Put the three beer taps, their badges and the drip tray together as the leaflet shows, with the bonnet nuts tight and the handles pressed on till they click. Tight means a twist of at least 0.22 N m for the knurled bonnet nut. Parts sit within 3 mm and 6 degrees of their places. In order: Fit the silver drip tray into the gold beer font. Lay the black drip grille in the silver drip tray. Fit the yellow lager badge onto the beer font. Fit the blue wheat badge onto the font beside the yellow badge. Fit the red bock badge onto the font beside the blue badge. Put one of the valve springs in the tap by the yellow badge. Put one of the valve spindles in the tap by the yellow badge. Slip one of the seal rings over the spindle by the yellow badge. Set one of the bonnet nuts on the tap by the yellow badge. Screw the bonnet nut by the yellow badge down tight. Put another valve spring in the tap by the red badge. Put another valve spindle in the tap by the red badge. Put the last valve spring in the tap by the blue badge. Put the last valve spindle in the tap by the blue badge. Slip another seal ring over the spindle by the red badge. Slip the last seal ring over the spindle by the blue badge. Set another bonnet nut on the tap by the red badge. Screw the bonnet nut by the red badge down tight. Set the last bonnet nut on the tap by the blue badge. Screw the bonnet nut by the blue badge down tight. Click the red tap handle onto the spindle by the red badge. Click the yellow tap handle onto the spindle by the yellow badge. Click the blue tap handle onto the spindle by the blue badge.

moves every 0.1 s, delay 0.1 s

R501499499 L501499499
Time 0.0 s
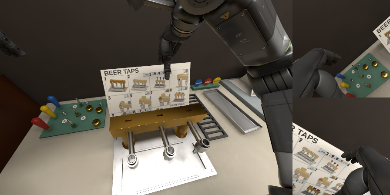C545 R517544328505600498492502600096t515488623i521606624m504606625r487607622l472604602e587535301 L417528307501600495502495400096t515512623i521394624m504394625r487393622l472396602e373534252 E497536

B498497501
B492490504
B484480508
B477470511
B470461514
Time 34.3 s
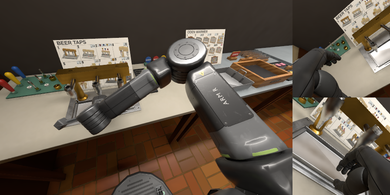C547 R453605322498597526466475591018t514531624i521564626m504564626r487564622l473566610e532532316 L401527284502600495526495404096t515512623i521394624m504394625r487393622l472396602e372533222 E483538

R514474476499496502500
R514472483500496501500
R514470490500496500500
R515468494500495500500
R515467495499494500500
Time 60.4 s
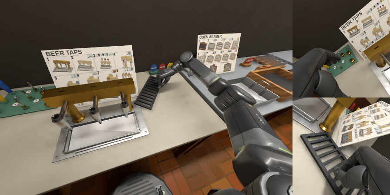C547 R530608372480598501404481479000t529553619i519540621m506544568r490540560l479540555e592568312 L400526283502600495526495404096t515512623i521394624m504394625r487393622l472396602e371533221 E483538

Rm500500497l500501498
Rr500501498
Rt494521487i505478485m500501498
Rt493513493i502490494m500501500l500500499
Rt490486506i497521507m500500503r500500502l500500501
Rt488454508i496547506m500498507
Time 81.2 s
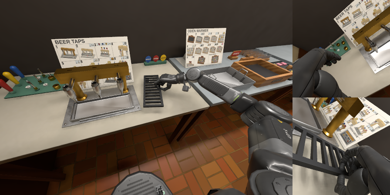C547 R529611370472594519411467531000t517536605i521557608m507545563r490543556l478542551e613572296 L400525283502600495526495404096t515512623i521394624m504394625r487393622l472396602e371532220 E483538

hold
Ri502491493
hold
hold
hold
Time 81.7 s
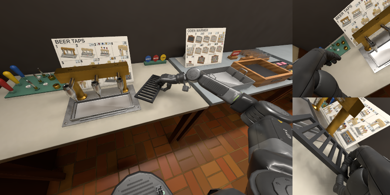C547 R529611369472594518411467532000t519535606i519556608m507545563r490543556l478542551e613572296 L400525283502600495526495404096t515512623i521394624m504394625r487393622l472396602e371532220 E483538

hold
R500498497501501500500
R500498496501503500500
R501497494502505500500
R501496492502506499500
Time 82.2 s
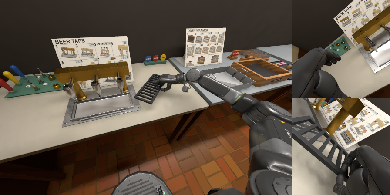C547 R529611369472594520412467534000t519535606i519556608m507545563r490543556l478542551e614571295 L400525283502600495526495404096t515512623i521394624m504394625r487393622l472396602e371532220 E483538

R501496490503507499500
R500496489503507499500
R500496489504508499500
R500496489503508499500
R501495489503508499500
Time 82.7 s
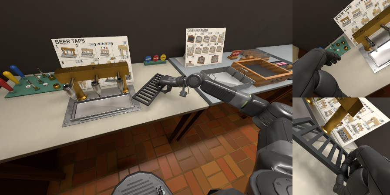C547 R530610365478593528416467543000t519535606i519556608m507545563r490543556l478542551e619568291 L400525283502600495526495404096t515512623i521394624m504394625r487393622l472396602e371532220 E483538

R500496488503507500500
R499497487504508500500
R499498486503508499500t499506499i502490493
R499498487503508499500
R498498487502508499500
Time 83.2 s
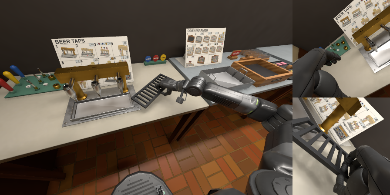C547 R530609360483592535422466552001t519535606i518556608m507545563r490543556l478542551e622566287 L400525283502600495526495404096t515512623i521394624m504394625r487393622l472396602e371532220 E483538

R498499487501508500500
R497498487501508500500
R496498486501508500500t501508496e500502500
R494498486501509500500
R494498486500509500500
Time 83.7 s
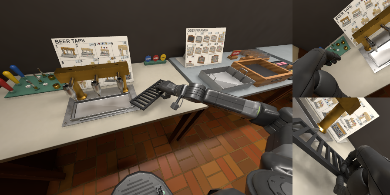C547 R528608353489591539429465561002t518533608i519556608m507545563r490543556l478542551e623567285 L400525283502600495526495404096t515512623i521394624m504394625r487393622l472396602e371531220 E483538

R493498485500509500500
R492498484501508499500
R491499484501508499500
R491498485501509499500
R491498485500509500500
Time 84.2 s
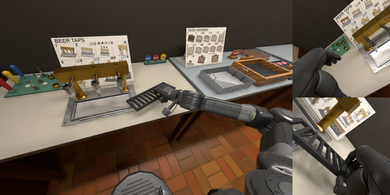C547 R525608347495591541439465571002t518533607i519556608m507545563r490543556l478542551e621570287 L400525283502600495526495404096t515512623i521394624m504394625r487393622l472396602e371531220 E483538

R491498485500508500500
R492498486500506500500
R494498488501505499500
R496499491500504499500
hold
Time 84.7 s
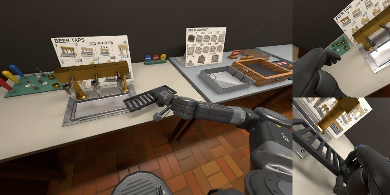C547 R521607341501591541448465578002t518533607i519556608m507545563r490543556l478542551e615576292 L400525283502600495526495404096t515512623i521394624m504394625r487393622l472396602e371531220 E483538

hold
R501498499
hold
R501498499501500500500
hold
R500499499
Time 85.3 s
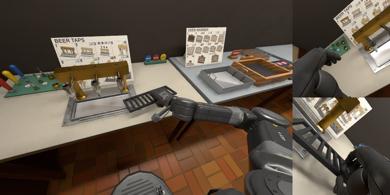C547 R521608340501591541448465578002t519533607i519556607m507545563r490543556l478542551e614577293 L400525283502600495526495404096t515512623i521394624m504394625r487393622l472396602e371531220 E483538

hold
R500499499500500500500
R501499500498500500500
R501500500497500501500
R501501500496500501500
R501503499495500501500
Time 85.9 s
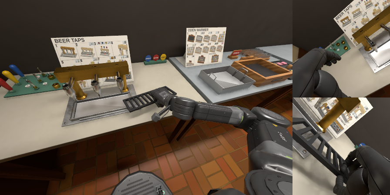C547 R521608340501592539449467579002t519533607i519556607m507545563r490543556l478542551e614577293 L400525283502600495526495404096t515512623i521394624m504394625r487393622l472396602e371531220 E483538

R500503499494500502500
R500504499494500502500
R500504499494500502500
R501504499494500501500
R501503500493500501500
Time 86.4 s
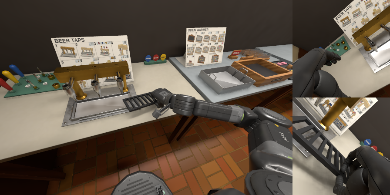C547 R521610339498595530450473582002t519533608i519556607m507545563r490543556l478542551e615576292 L400525283502600495526495404096t515512623i521394624m504394625r487393622l472396602e371531220 E483538

R500504501493500501500t499510495i502492495
R500503501494500502500
R500503500494500502500
R501503499493500502500
R500504499493500501500
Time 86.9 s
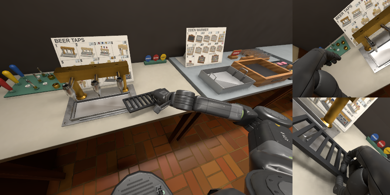C547 R520613339495598519450481585002t519533608i520555606m507545563r490543556l478542551e615576293 L400525283502600495526495404096t515512623i521394624m504394625r487393622l472396602e371531220 E483538

R500504499493500501500
R500504500494500501500i500493497
R501503500495500501500
R501502499496500501500
R501501499496500501500
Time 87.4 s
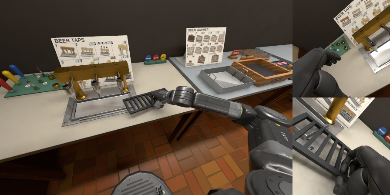C547 R520615338493599508451490586002t518533608i520555605m507545563r490543556l478542551e614576293 L400525283502600495526495404096t515512623i521394624m504394625r487393622l472396602e371531220 E483538

Rt500511493i500494498
hold
hold
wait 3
R500500499t501506497i501496499
Rt500499500i500499500
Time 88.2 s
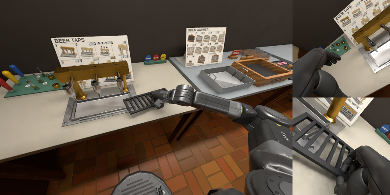C547 R520616338492600505451492587002t517533608i519556606m507545563r490543556l478542551e615575293 L400525283502600495526495404096t515512623i521394624m504394625r487393622l472396602e371531220 E483538

Ri500501500
Rt500498500i500502500
Rt500498500i500503500
Rt500497500i499503500
hold
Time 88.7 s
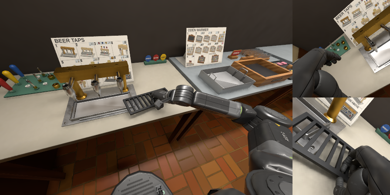C547 R520616338492600505451492587005t517531608i519558607m507545563r490543556l478542551e614576293 L400525283502600495526495404096t515512623i521394624m504394625r487393622l472396602e371531220 E483538

Rt500500499i499503500m500499505r500500503l500499501
Rt500502499m500500506r500497506l501498505
Rt500502499i499502501m500500506r500499504l500498503
Ri500501501m500500506r500498505l501498505
Rm500499504r500499505l500499504
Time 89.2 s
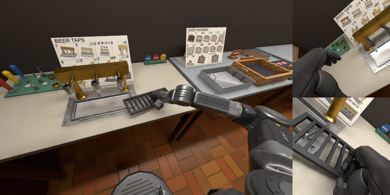C547 R520616338492600505451492587008t517530607i518562607m507544569r490541561l478540554e614576293 L400525283502600495526495404096t515512623i521394624m504394625r487393622l472396602e371531220 E483538

Rt500501499m500499503r500498503
Rm500500502r500500502l500500502
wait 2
R501499500
R501500500
R501501500e501497499
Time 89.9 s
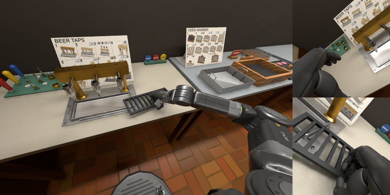C547 R520616338492600505451492587007t517531606i518562608m507543574r490540565l479539559e614576293 L400525283502600495526495404096t515512623i521394624m504394625r487393622l472396602e371531220 E483538

R501502499
R500501499
R500502499
hold
R501500499
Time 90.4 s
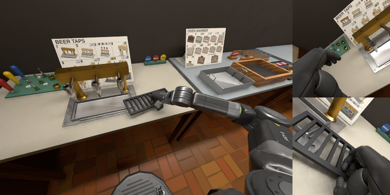C547 R520618339493600505451492587007t517531606i518562608m507543574r490540565l479539559e614576293 L400526283502600495526495404096t515512623i521394624m504394625r487393622l472396602e371532220 E483538

R501500499
hold
hold
hold
R500500500499500500500i499501500
R499501500497500499500
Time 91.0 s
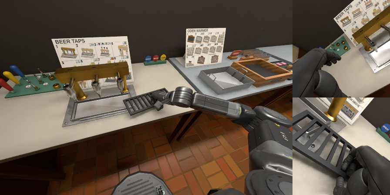C547 R520618339493600505451492587007t517531606i518562608m507543574r490540565l479539559e615576293 L400525283502600495526495404096t515512623i521394624m504394625r487393622l472396602e371532220 E483538

R499501500497500498500
hold
hold
hold
Ri501495500l500500501
hold
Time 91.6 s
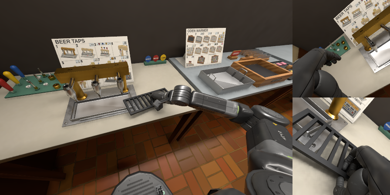C547 R520619339494600502450496587007t517531606i518563608m507544574r490540566l479539559e613576294 L400525283502600495526495404096t515512623i521394624m504394625r487393622l472396602e371532220 E483538

Ri501495500
Ri500495500
Ri500495500
Ri500495500
Rt501503499i501498498
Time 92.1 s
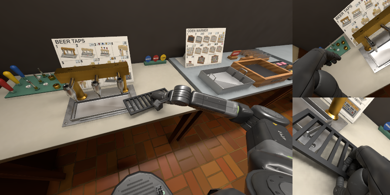C547 R520619339494600502450496587003t517531606i519555609m507544574r490540566l478539560e613576294 L400525283502600495526495404096t515512623i521394624m504394625r487393622l472396602e371532220 E483538

Rt501509496i501494495m500500498r500500498l501500498
Rt501513494i502489492m500500497r500500497
Rt501513493i503488492m500500497r500500497l501500497
Rt501513494i502486492m500500497r500500497l501500497
Rm500500497r500500497
Rm500500497r500500497l500500498
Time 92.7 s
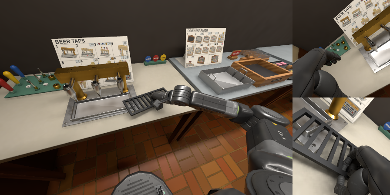C547 R520619339494600502451496587000t517535605i519555607m507544570r490540562l479539557e613576294 L400525283502600495526495404096t515512623i521394624m504394625r487393622l472396602e371532220 E483538

Rm500500497r500500497l500500498
hold
Rt502513493m500500497r500501498l500501498
hold
Rm500500497r499501498l500501498
R500498499501500500500
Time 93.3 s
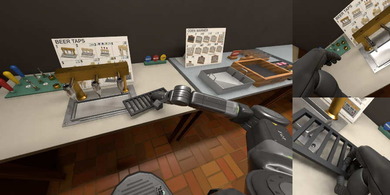C547 R520619339494600502451496587000t517535606i519555608m507544565r490541558l479540553e613576294 L400525283502600495526495404096t515512623i521394624m504394625r487393622l472396602e371532220 E483538

R500496499502500500500
R500495499503500500500m500501499r500502499l500501499
R500493498504501500500
R499492498505501500500
R499491498505501500500
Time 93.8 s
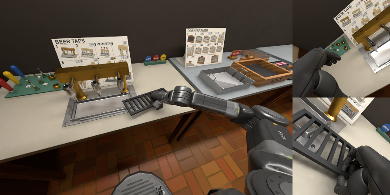C547 R520617339494600505451493587000t517535606i519555608m507545563r490542556l478541551e613576294 L400525283502600495526495404096t515512623i521394624m504394625r487393622l472396602e371532220 E483538

R499491498505501500500
R499491498505501500500
R499491498505501500500t502511495i502485490
R499491499506501500500
R499492499505501500500
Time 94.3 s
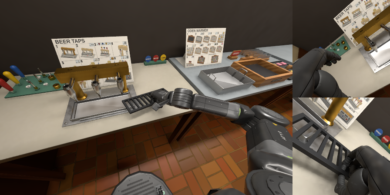C547 R519614339495599514453486587000t517536605i519555609m507545563r490543556l478541551e613576294 L400525283502600495526495404096t515512623i521394624m504394625r487393622l472396602e371532220 E483538

R499493499504501500500
R500494499504500500500i503484488
R500496499
hold
Rt503510497i504485488
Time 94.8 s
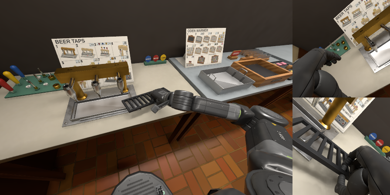C547 R519611339495598520453480586000t517536604i518556610m507545563r490543556l478541551e613577294 L400525283502600495526495404096t515512623i521394624m504394625r487393622l472396602e371532220 E483538

hold
hold
R501498499502500500500t502508498i504486489
R501497499503500501500t501507499i503487490
R500497499504500501500t501506499
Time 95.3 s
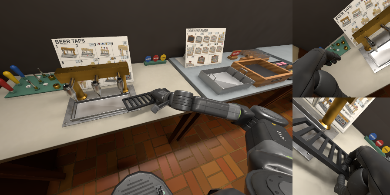C547 R519611339495598521453479586000t518536604i518556610m507545563r490543556l478541551e613577294 L400525283502600495526495404096t515512623i521394624m504394625r487393622l472396602e371532220 E483538

R499497499505501501500t501505500i503488491
R499498498505501501500
R499499498506500501500t502505500i503489491
R500498499506500501500
R500498499506500501500t501505500
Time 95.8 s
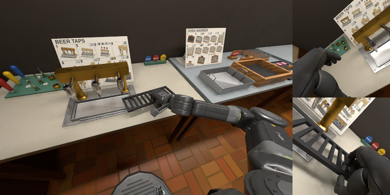C547 R518611339494596528454472584000t518535605i518556610m507545563r490543556l478541551e613578293 L400525283502600495526495404096t515512623i521394624m504394625r487393622l472396602e371532220 E483538

R500498499506500501500
R499498499507500501500
R499498499507500501500
R499499498506500501500
R500499498505501501500
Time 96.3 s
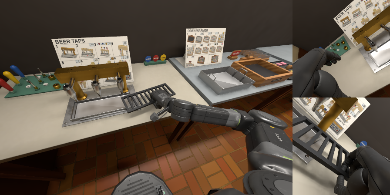C547 R518611340493593537455464581001t517534606i518555609m507545563r490543556l478541551e614580292 L400525283502600495526495404096t515512623i521394624m504394625r487393622l472396602e371532220 E483538

R500498498505501501500
R500498499504500501500
R500498499503500500500
R500498500502500500500
R500499499t501505499
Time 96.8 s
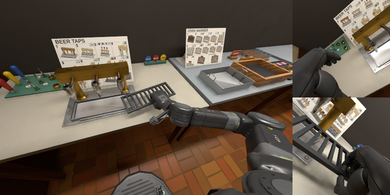C547 R518610340492589545455457579001t517534606i518555609m507545563r490543556l478541551e614582291 L400525283502600495526495404096t515512623i521394624m504394625r487393622l472396602e371532220 E483538

hold
hold
hold
Re501492504
Re501484507
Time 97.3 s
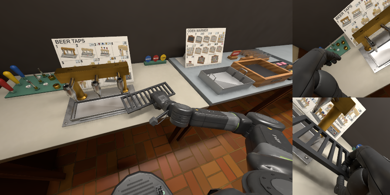C547 R517611340492589545455456578001t517534606i518555609m507545563r490543556l478541551e614582291 L400525283502600495526495404096t515512623i521394624m504394625r487393622l472396602e371532220 E483538

Re501480508
Re501479508
Re500480508
Re500480508
Re499480508
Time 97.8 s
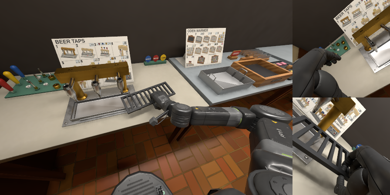C547 R517611340492589545456456578001t517534606i518555609m507545563r490543556l478541551e614573294 L400526283502600495526495404096t515512623i521394624m504394625r487393622l472396602e371532220 E483538

Re498480507
hold
hold
hold
hold
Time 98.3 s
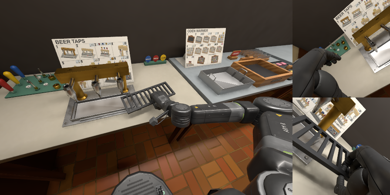C547 R517611340492589545455456578001t517534606i518555609m507545563r490543556l478541551e614567297 L400526283502600495526495404096t515512623i521394624m504394625r487393622l472396602e371532220 E483538

R500498499e499496499 Le500496495
R496497497500501500500
R491497495499502500500
R484500493498502500500
R479499494497503500500
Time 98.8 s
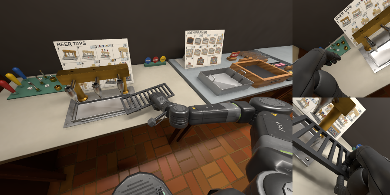C547 R515612341493589545456457579001t517534606i518555609m507545563r490543556l478541551e611568300 L400527284502600495526495404096t515512623i521394624m504394625r487393622l472396602e371533219 E483538

R475498492497504500500
R473498490497504500500
R473498490496504500500e463507520
R473497491496505500500
R473497492496505500500 L501499499
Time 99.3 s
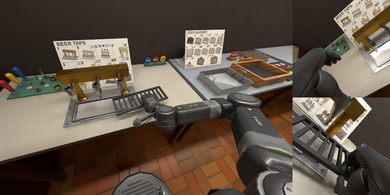C547 R503612336496592539461462584001t517534606i519555609m507545563r490543556l478541551e597573309 L400527284502600495526495404096t515512623i521394624m504394625r487393622l472396602e371533219 E483538

R473499492497504500500
R472499493498503500500e462505512
R472499493499503500500
R471498493
R471499493
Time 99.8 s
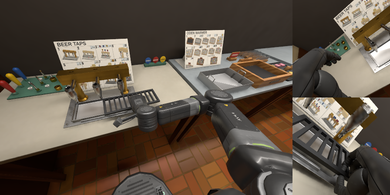C547 R490613333498594535467467588001t517534606i519555609m507545563r490543556l478541551e578576316 L400528284502600495526495404096t515512623i521394624m504394625r487393622l472396602e371533219 E483538

R472499493500501501500e466503505
R472499493
R472498493500501500500
R471498493500501500500
R472499494
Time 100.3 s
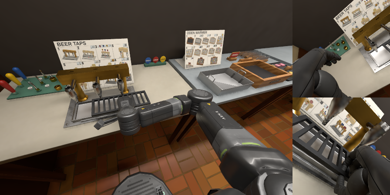C547 R475613330499594534469467589001t517534606i519555609m507545563r490543556l478541551e561578318 L400528284502600495526495404096t515512623i521394624m504394625r487393622l472396602e371533219 E483538

R473500494500501501500e469501498
R472500494500501500500
R472499494500501500500
R474498495500501500500
R478498497
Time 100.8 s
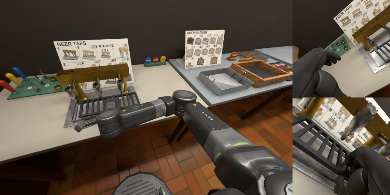C547 R461613327500594533470468590001t517534606i519555609m507545563r490543556l478541551e545579317 L400528284502600495526495404096t515512623i521394624m504394625r487393622l472396602e371533219 E483538

R483498497
R488498498e486497497
R494498498
hold
hold
